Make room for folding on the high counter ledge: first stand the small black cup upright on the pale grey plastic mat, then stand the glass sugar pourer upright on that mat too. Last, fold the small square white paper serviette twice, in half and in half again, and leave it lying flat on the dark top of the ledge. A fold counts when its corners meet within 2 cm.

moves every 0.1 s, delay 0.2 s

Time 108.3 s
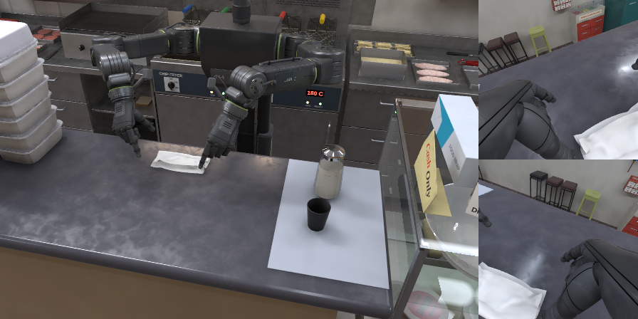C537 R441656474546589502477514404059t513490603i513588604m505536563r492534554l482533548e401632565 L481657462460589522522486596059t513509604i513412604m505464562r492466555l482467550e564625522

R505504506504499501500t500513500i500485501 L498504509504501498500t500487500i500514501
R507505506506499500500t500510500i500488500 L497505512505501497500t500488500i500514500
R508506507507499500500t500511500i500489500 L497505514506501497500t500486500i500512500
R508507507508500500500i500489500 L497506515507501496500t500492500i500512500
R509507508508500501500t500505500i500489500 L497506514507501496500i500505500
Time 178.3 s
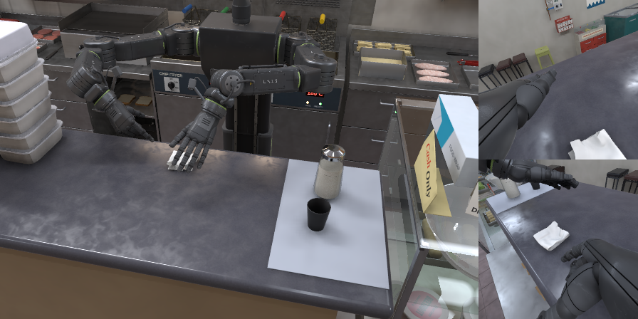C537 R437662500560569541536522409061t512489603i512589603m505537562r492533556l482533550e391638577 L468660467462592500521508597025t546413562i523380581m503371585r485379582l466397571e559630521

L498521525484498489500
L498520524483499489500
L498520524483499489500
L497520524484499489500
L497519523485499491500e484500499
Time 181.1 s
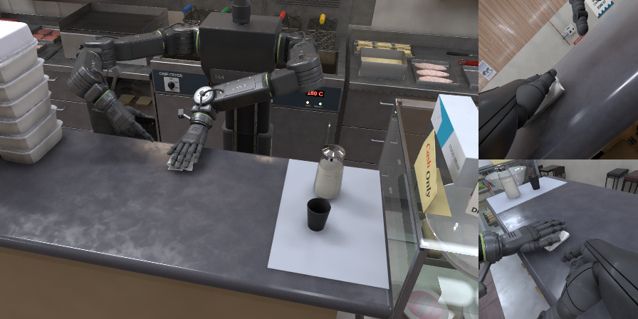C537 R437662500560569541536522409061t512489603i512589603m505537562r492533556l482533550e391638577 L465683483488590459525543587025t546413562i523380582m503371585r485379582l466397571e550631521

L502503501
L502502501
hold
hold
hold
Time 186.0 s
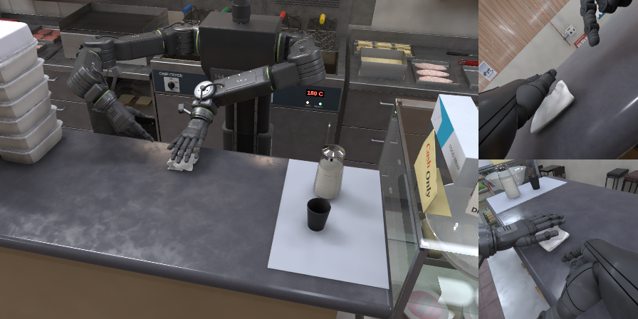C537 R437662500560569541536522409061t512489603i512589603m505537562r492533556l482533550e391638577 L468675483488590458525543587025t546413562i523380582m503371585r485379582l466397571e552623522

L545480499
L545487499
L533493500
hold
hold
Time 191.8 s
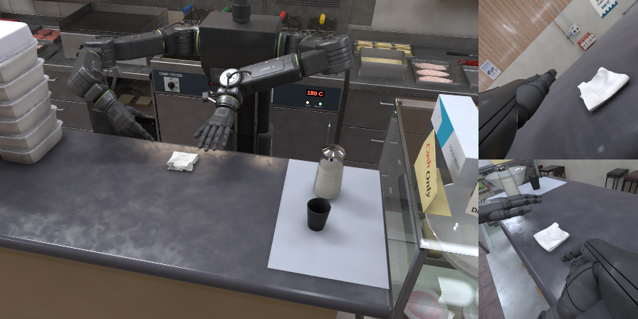C537 R437662500560569541536522409061t512489603i512589603m505537562r492533556l482533550e391638577 L484668482488591459525543587025t546413562i523380582m503371585r485379582l466397571e569618525

L501477493515502510500
L501476493516503511500
L501479494517503512500
L501482494516502513500
L501486494516502513500
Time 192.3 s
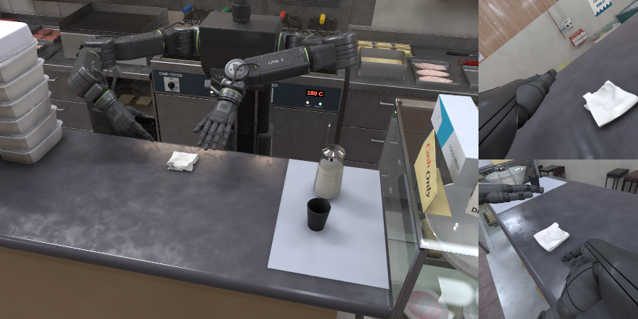C537 R437662500560569541536522409061t512489603i512589603m505537562r492533556l482533550e391638577 L483660479476595478524528593025t546413562i523380582m503371585r485379582l466397571e574616527

L501491495511501510500
hold
hold
hold
hold
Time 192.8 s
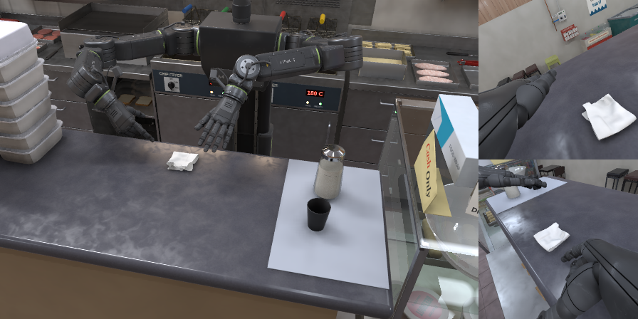C537 R437662500560569541536522409061t512489603i512589603m505537562r492533556l482533550e391638577 L483657478465593492522516596025t546413562i523380582m503371585r485379582l466397571e577618527

hold
L501499501
L500499501
hold
L500499501
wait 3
Lt508505503i499503504m500505505r500500501
Lt519525516i495512512m499532519r501513511l501505505
Lt513550531i492523518m500573511r503558518l504530516
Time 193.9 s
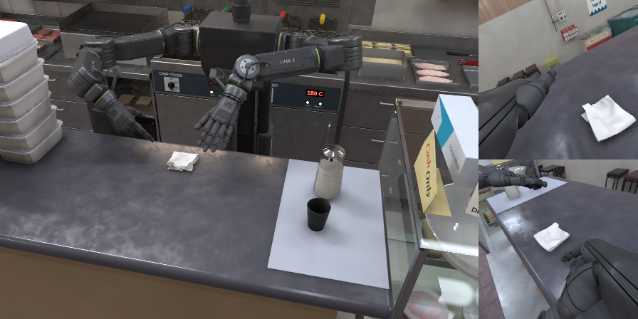C537 R437662500560569541536522409061t512489603i512589603m505537562r492533556l482533550e391638577 L483657478464593492522516596025t547413563i523380582m503371586r485379582l466397571e577618527

Lt486570538i492524516m501581479r506583491l512561504
Lt455573527i495520511m502556462r506568462l514562477
Lt454552511m501521469r504531457l507538466
Lt472529500
Lm501502494l504501492
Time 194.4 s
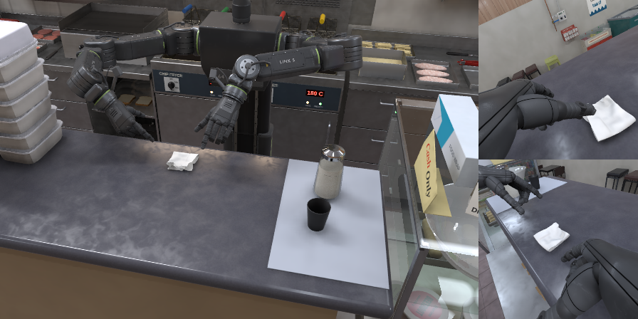C537 R437662500560569541536522409061t512489603i512589603m505537562r492533556l482533550e391638577 L483657478464593492522516596051t527499606i513409603m505462569r492466563l479467561e577618527

Lt494504499m501500495l502500496
L501499501l501500497
R501499499500502500500 L501498500504501504500l501500498
R501499496500504500500 L501497499509501508500l500500499
R502500492499506500500 L501497499513501512500
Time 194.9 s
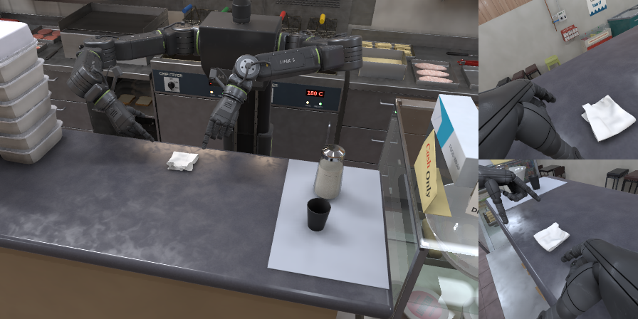C537 R437662500560569541536522409061t512489603i512589603m505537562r492533556l482533550e391638577 L483657478464593493522516596060t513510603i513411604m506463562r492467556l482467551e577618527

R503500489499508500500 L501499499515501513500
R504500487499509500500 L500502499515501514500e506514498
R504501487499510500500 L498507500515500515500
R504501487499510500500 L497512501515499515500
R505502487499510500500 L495516502514499516500
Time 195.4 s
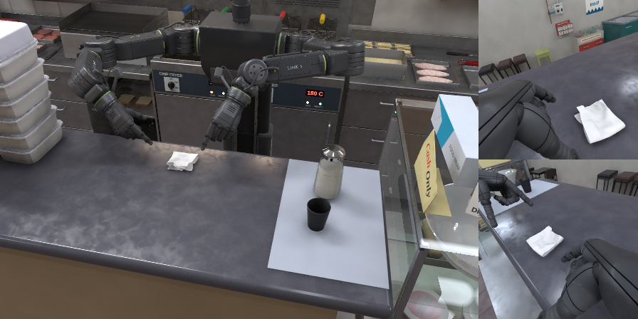C537 R438662495563569535527522406061t512489603i512589603m505537562r492533556l482533550e392638576 L482656477450586510522502597061t513510603i513411604m506463562r492467556l482467550e580623526

R506501487499509500500 L494519502513499515500
R507502487499509500500 L494519502511499513500
R508502488499508500500 L495516502509499510500
R509503490500507500500 L496513502507499508500
R511504493500506500500 L495512503
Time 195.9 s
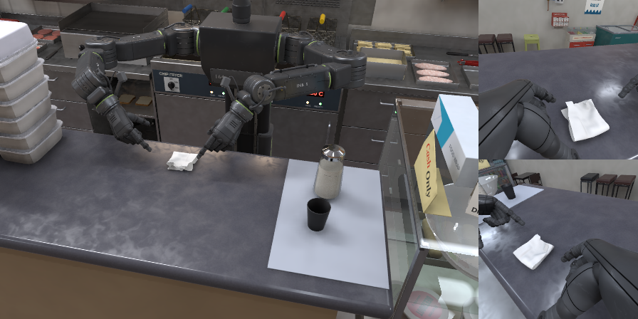C537 R440663489568569524514521403061t512489603i512589603m505537562r492533556l482533550e393638574 L479663478433570525522487597061t513510603i513411604m506463562r492467556l482467550e581632524

R513505494e505498495 L494514503
R514505495 L493514504
R515505496 L492513504
R514505498 L493510504
R513504499 L494507503
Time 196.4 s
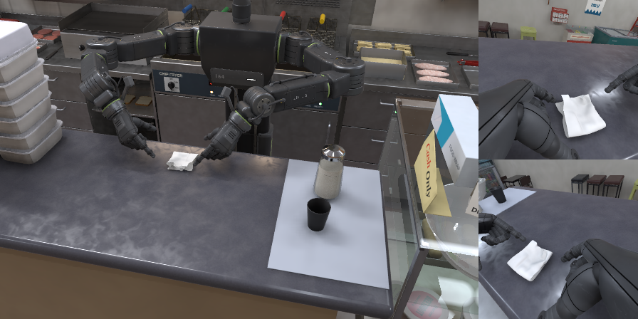C537 R444665486569569521509521403061t512489603i512589603m505537562r492533556l482533550e394637572 L476668479430566527522484596061t513510603i513411604m506463562r492467556l482467550e580635524

R510503501 L496505502
R507502501 L499503502
R505501502
hold
hold
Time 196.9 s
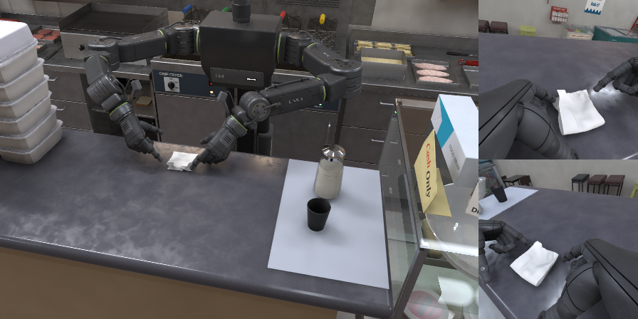C537 R448667485569569521509521403061t512489603i512589603m505537562r492533556l482533550e395637571 L474671479430566527522484596061t513510603i513411604m506463562r492467556l482467550e579636523

hold
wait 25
R502501500
R505502499
R507502498
R508501498
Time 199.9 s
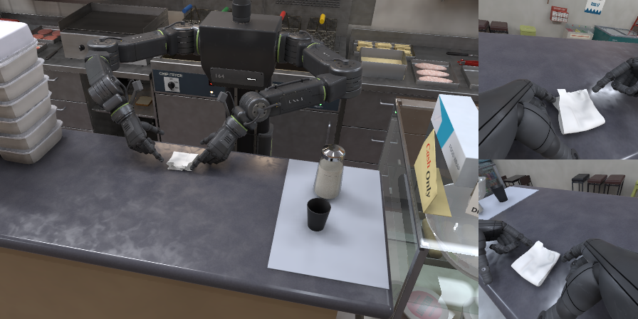C537 R449667484569569521509521403061t512489603i512589603m505537562r492533556l482533550e396637571 L474671479430566527522484596061t513510603i513411604m506463562r492467556l482467550e579636523

R508500499
R507500500
R507500500
R506500500
R506500500
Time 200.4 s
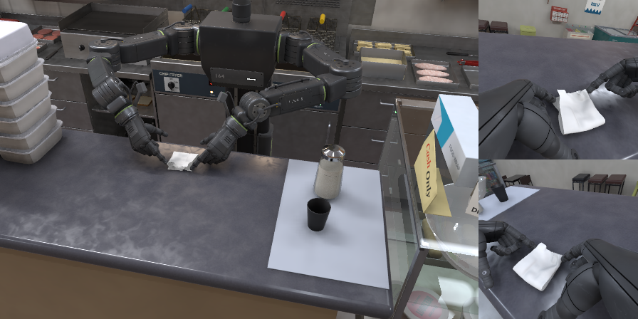C537 R452668483569569521509521403061t512489603i512589603m505537562r492533556l482533550e397638569 L474671479430566527522484596061t513510603i513411604m506463562r492467556l482467550e579636523

R506500501
R505500501
R504500501
R503499501
hold
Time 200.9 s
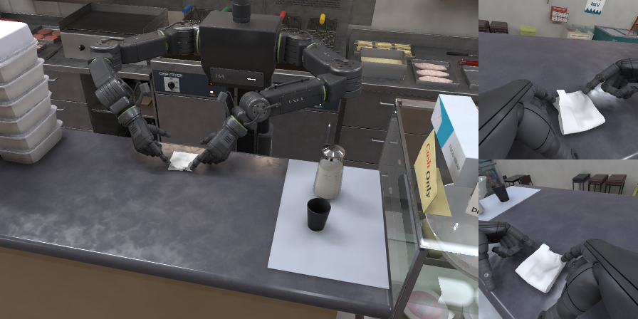C537 R454668483569569521509521403061t512489603i512589603m505537562r492533556l482533550e397638568 L474671479430566527522484596061t513510603i513411604m506463562r492467556l482467550e579636523

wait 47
L500499502
L499499502
L498499501
L498499501
hold
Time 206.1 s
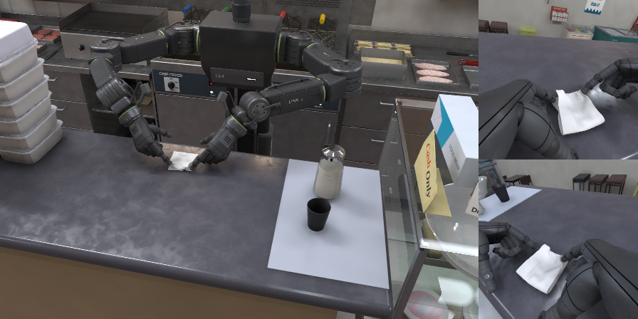C537 R454668483569569521509521403061t512489603i512589603m505537562r492533556l482533550e398638568 L474671479430566527522484596061t513510603i513411604m506463562r492467556l482467550e578636523

L499499501
L499499502
L499499502
hold
hold
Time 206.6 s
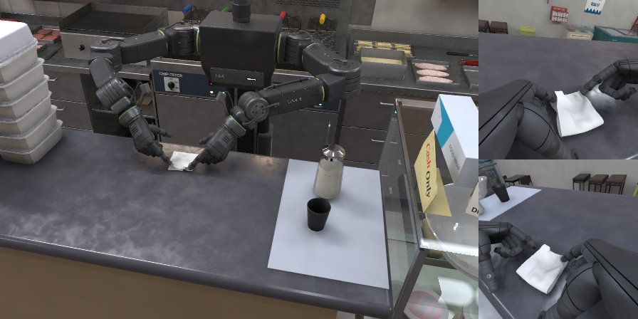C537 R454668483569569521509521403061t512489603i512589603m505537562r492533556l482533550e398638568 L473671479430566527522484596061t513510603i513411604m506463562r492467556l482467550e578636523

hold
L500500502
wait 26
L501500501
hold
hold
L500500502
L499500502
L498500502
L498499501
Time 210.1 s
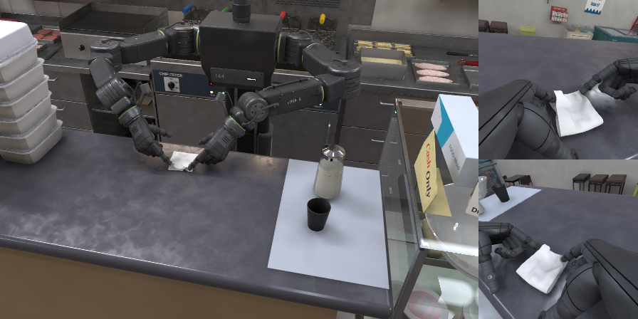C537 R454668483569569521509521403061t512489603i512589603m505537562r492533556l482533550e398638568 L473671479430566527522484596061t513510603i513411604m506463562r492467556l482467550e578636523

L498499501
L498500501
L498500501
L498500501
hold
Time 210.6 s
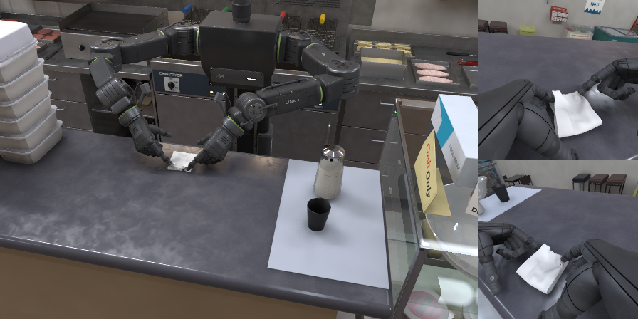C537 R454668483569569521509521403061t512489603i512589603m505537562r492533556l482533550e398638568 L472672479430566527522484596061t513510603i513411604m506463562r492467556l482467550e577636522

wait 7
L501498502
L501496501
L501495501
L502495501
R500499502 L504495500
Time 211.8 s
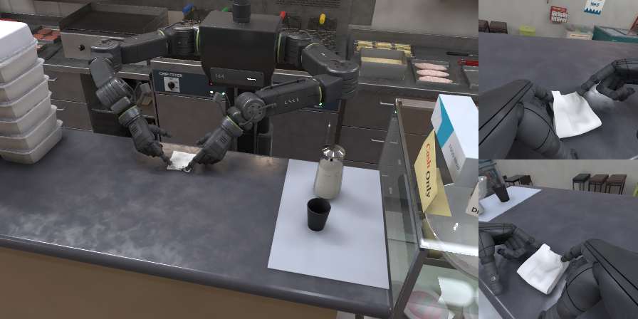C537 R454668483569569521509521403061t512489603i512589603m505537562r492533556l482533550e398638568 L471671479430567527522484596061t513510603i513411604m506463562r492467556l482467550e576636522

R498499503 L507495500
R496498503 L509495499
R493497503 L512493499e507497503
R489493504 L515489498
R485489504e497496505 L519486498
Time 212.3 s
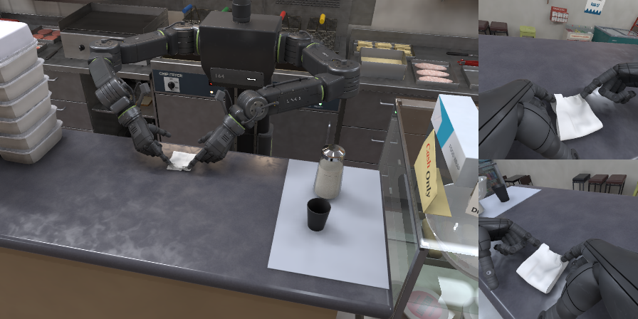C537 R453668483569569521509521403061t512489603i512589603m505537562r492533556l482533550e397638569 L474669478430566527522484596061t513510603i513411604m506463562r492467556l482467550e578635523

R481485505 L520483498
R480484506 L520484499
R483485506 L516485500
R486487504 L512487500
hold
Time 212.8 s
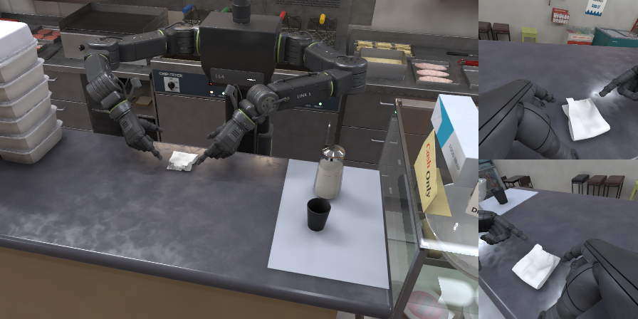C537 R446664485569569521509521403061t512489603i512589603m505537562r492533556l482533550e395636572 L481664477430567527522484596061t513510603i513411604m506463562r492467556l482467550e584633525

R496495502
hold
L501499502
hold
hold
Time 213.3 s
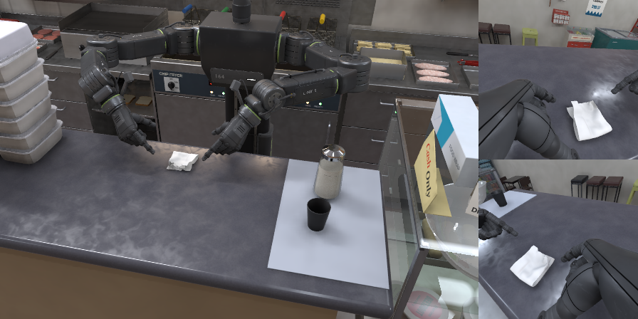C537 R443661485569569521509521403061t512489603i512589603m505537562r492533556l482533550e394635572 L483661477430566527522484596061t513510603i513411604m506463562r492467556l482467550e585633526

hold
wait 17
R507499500 L497500501
R514500499 L493501502
R523501498 L485503502
R527502498 L479504503
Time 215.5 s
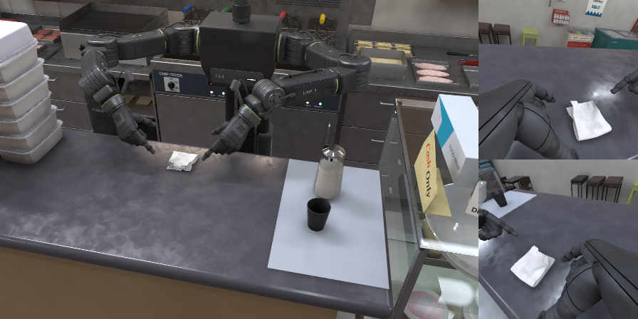C537 R445661485569569521509521403061t512489603i512589603m505537562r492533556l482533550e395635572 L482662477430567527522484596061t513510603i513411604m506463562r492467556l482467550e584633525

R528503497 L476505505
R525504497 L477505507
R518506498 L483506506
R513507500 L489507505
R507508501 L495508503e494501498
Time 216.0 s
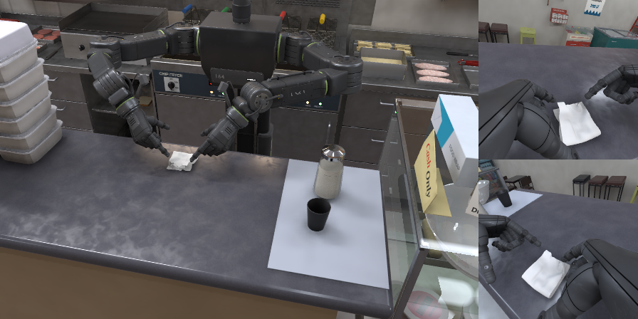C537 R454663483569569521509521403061t512489603i512589603m505537562r492533556l482533550e398635568 L473664478430567527522484596061t513510603i513411604m506463562r492467556l482467550e578633523

R503508501 L498508502
R499509501 L501508501
R497509501 L502508500
R497509501 L502509499
R497508501 L501508499
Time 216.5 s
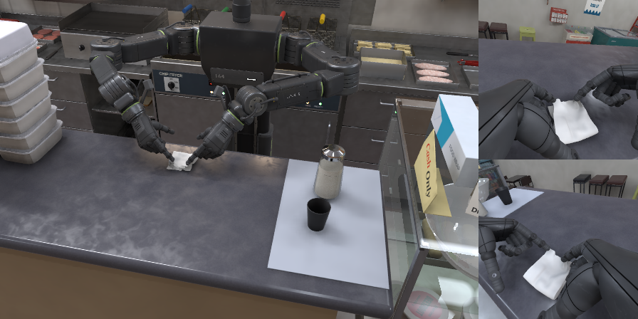C537 R456666483569569521509521403061t512489603i512589603m505537562r492533556l482533550e398637568 L472667478430566527522484596061t513510603i513411604m506463562r492467556l482467550e576633523

R498507501 L501507500
R498506501 L501505501
R499504502 L501504501
R500503502 L501504501
hold
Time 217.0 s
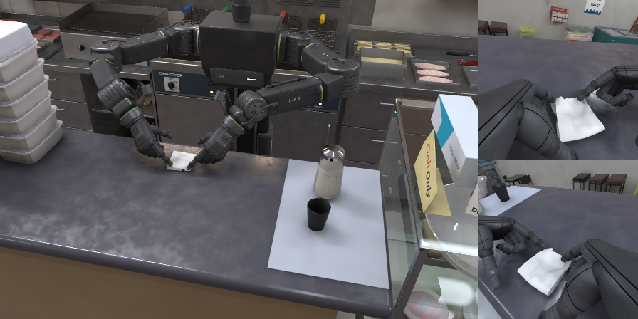C537 R454669483569569521509521403061t512489603i512589603m505537562r492533556l482533550e398638568 L472670478430566527522484596061t513510603i513411604m506463562r492467556l482467550e576635522

hold
hold
hold
hold
hold
L500499502
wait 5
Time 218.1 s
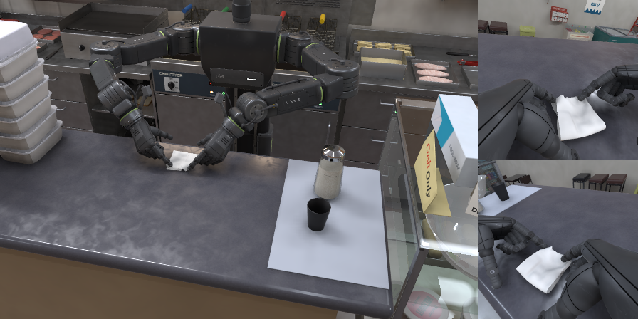C537 R454670483569569521509521403061t512489603i512589603m505537562r492533556l482533550e398638568 L472671478430566527522484596061t513510603i513411604m506463562r492467556l482467550e576635522

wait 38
R501498501 L500498502
R500495501 L500495502
R500492501 L500492502
R500490501 L501489502
R500488501 L501488502
R500487501 L501487501
R500487501 L502488500
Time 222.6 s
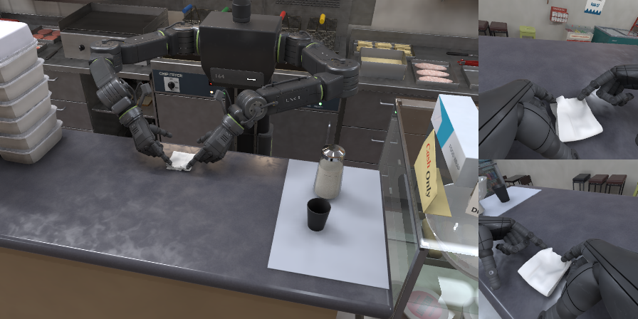C537 R454667483569569521509521403061t512489603i512589603m505537562r492533556l482533550e398637568 L472668478430566527522484596061t513510603i513411604m506463562r492467556l482467550e576634522

R499488501 L503488500
R498488502 L505488501
R497488503e501493501 L506488501
R496489504 L507489502e503495502
R495490505 L508490503
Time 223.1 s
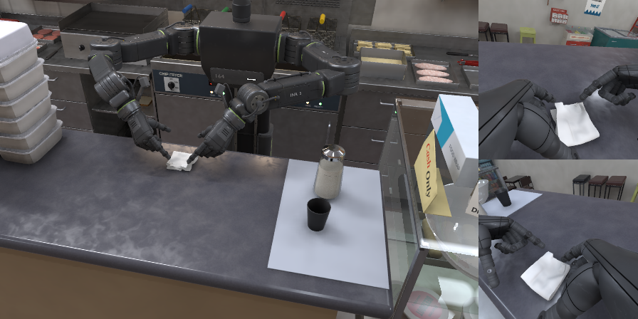C537 R453663483569569521509521403061t512489603i512589603m505537562r492533556l482533550e398635568 L473663477430566527522484596061t513510603i513411604m506463562r492467556l482467550e577633523

R494490505 L509490503
R493491505 L509491503
R493492505 L509492502
R494493505 L508493502
R495494504 L506495502
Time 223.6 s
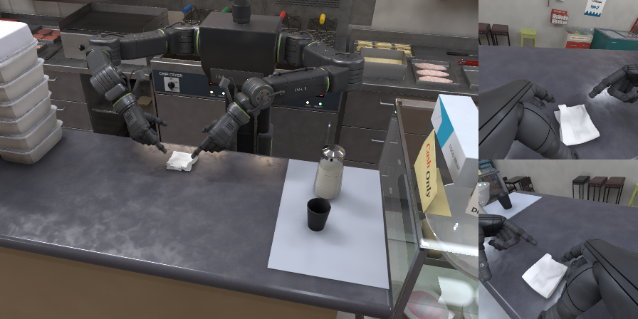C537 R451659484569569521509521403061t512489603i512589603m505537562r492533556l482533550e397633570 L476660478430566527522484596061t513510603i513411604m506463562r492467556l482467550e580631524

L505496502
R498497502 L503498501
hold
hold
hold
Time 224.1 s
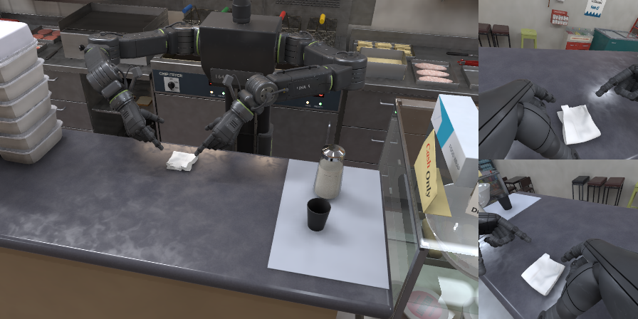C537 R449657485569569521509521403061t512489603i512589603m505537562r492533556l482533550e396633571 L478659478430566527522484596061t513510603i513411604m506463562r492467556l482467550e581631525

hold
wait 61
R499495505 L504495504
R497490508 L509490506
R494485513 L514484510
R493481517 L517480513
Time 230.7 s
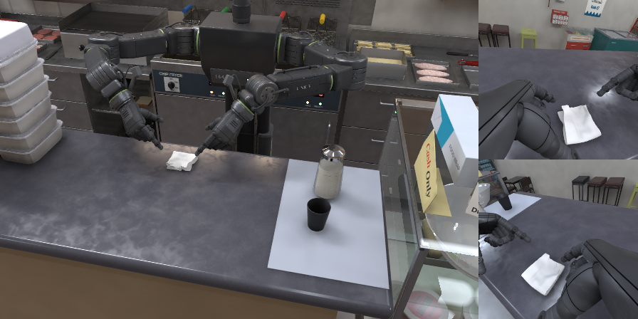C537 R449656485569569521509521403061t512489603i512589603m505537562r492533556l482533550e396632571 L479658478430566527522484596061t513510603i513411604m506463562r492467556l482467550e582630525

R491479520 L519477513
R491478521 L520476513
R491478521 L521476513
R491479521500500500500 L521476513
R491478520 L520476514
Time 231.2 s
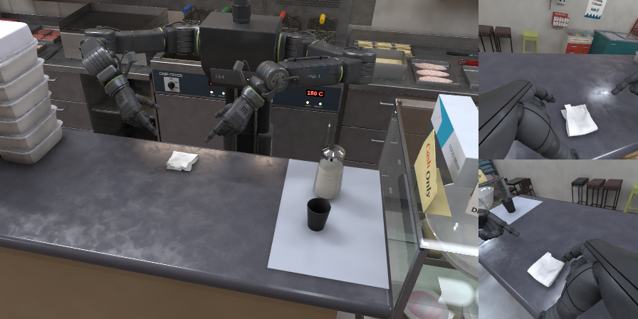C537 R445649493569569521509520402061t512489603i512589603m505537562r492533556l482533550e392630577 L486649483430566527522484596061t513510603i513411604m506463562r492467556l482467550e589628529

R491479520 L520478514e515492511
R491479517 L519479513
R492481515 L518481510
R494485512 L514485508
R496489509 L510490506
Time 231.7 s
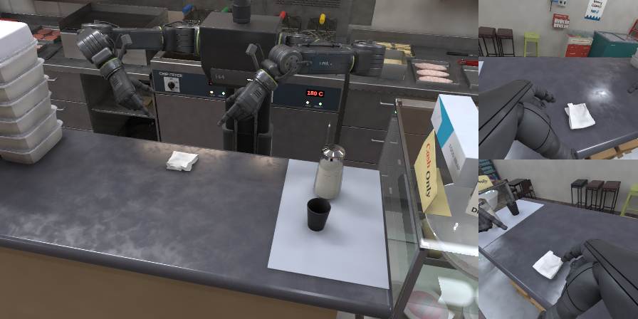C537 R442640500569569520508520402061t512489603i512589603m505537562r492533556l482533550e389628583 L494640487430566527522484596061t513510603i513411604m506463562r492467556l482467550e596625533

L506494504
hold
hold
hold
hold
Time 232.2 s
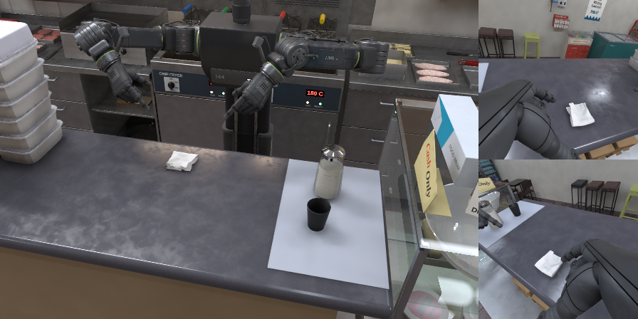C537 R440638502569569521508520402061t512489603i512589603m505537562r492533556l482533550e388627584 L497638488430566527522484596061t513510603i513411604m506463562r492467556l482467550e598624534

R501499502
hold
hold
L500499501
hold
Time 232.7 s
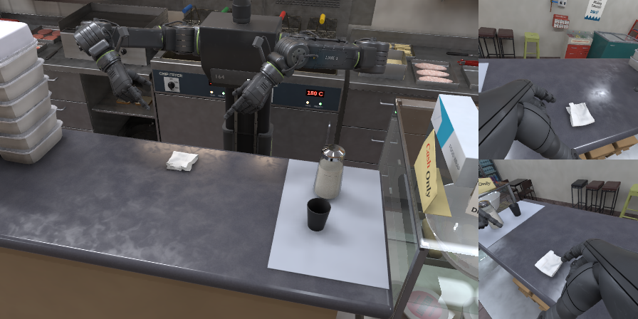C537 R440638502569569521509520402061t512489603i512589603m505537562r492533556l482533550e388627584 L497638488430566527522484596061t513510603i513411604m506463562r492467556l482467550e598624535

hold
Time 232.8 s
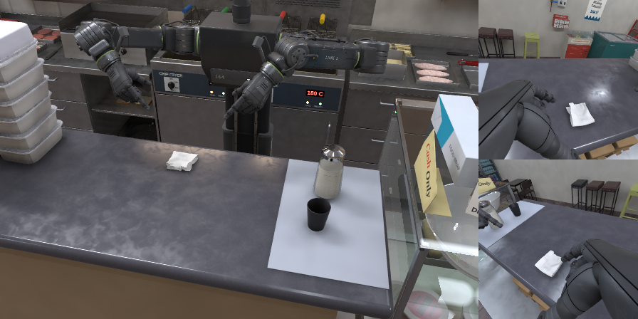C537 R440638502569569521508520402061t512489603i512589603m505537562r492533556l482533550e388627584 L497638488430566527522484596061t513510603i513411604m506463562r492467556l482467550e598624534

hold
hold
hold
hold
hold
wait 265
done
